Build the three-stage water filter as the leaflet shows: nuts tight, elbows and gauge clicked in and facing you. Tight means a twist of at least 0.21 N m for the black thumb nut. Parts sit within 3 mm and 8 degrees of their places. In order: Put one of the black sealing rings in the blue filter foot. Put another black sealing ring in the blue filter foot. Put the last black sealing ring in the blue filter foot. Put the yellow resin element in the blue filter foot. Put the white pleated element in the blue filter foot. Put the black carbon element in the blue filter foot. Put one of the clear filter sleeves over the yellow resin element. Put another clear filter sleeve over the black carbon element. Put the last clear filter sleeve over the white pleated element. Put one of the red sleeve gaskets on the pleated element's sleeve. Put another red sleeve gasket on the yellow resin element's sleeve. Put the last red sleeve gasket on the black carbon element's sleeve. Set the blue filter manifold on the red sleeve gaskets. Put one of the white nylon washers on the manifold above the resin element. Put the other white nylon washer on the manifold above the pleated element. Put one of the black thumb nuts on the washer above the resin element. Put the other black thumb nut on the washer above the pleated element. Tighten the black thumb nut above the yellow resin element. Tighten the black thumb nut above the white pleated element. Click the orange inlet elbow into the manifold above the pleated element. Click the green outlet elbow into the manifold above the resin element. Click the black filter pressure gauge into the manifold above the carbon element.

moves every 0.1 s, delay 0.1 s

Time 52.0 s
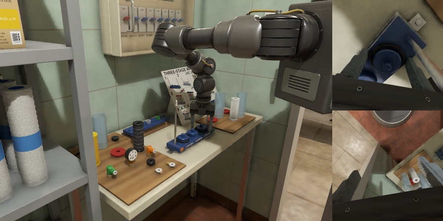C520 R643519490500600500405500469110e704440514 L541617504499600500597501477072e501514474

L494474496500499500500
L483468490500498500500
L471467484500497500500
L463467479500496499500
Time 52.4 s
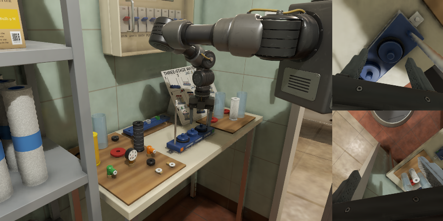C520 R644519491500600500405500469110e704440514 L537606502499600501598501479072e494506467

L458468476500496500500
L457470476500496500500
L457472476499496500504
L457473475499496500500
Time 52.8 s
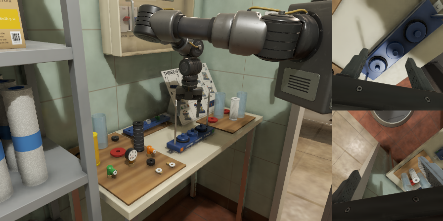C520 R643519490500600500405500469110e704440514 L520594493500600501599500485072e483499448

L457474474499497500500
L456475474500496500500e487488452
L455477473500496500500e491486454
L453479472499496500500e493491456
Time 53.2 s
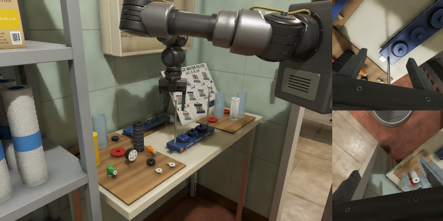C520 R643519490500600500405500469110e704440513 L502583482500600501599500490076e477494428

L453484472499496500500e494500458
L452490471500496501500e495507459
L450498472500496501500e497510466
L449507473499496501500e498511472
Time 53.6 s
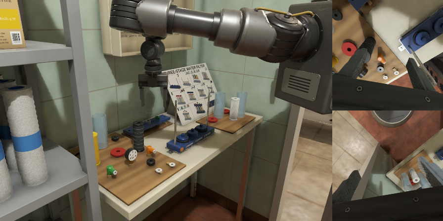C520 R643519490500600500405500469110e704440513 L483577471500600501600500495076e475496411

L449515476499496501500
L451520480500496501500
L451524482500496501500
L451527483500496501500
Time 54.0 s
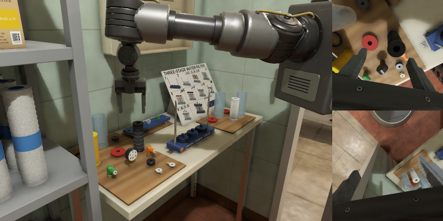C520 R643519490500600500405500469110e704441513 L462583462501600501600499501076e474501404

L451528484500497501500
L451529485499497501500
L451530486500496501500
L452530487500496501500e499519526
